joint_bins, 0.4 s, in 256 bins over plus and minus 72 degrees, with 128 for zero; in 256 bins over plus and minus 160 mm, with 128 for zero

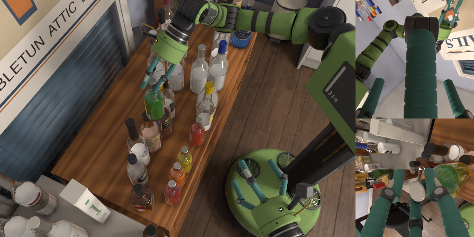R joints 63 49 -30 104 -114 88 43, 595 -248 455, 64 27 -72, 2 -94 -34, 31. L joints 36 32 -12 106 -66 77 -47, 454 63 462, -1 -99 -12, 100 -2 4, 102. Torso joints 797. Camera 682 211 1071, -17 -46 -87, -94 35 0

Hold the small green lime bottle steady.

129 116 119 156 115 144 164 1 103 133 131 151 109 120 105 255 128
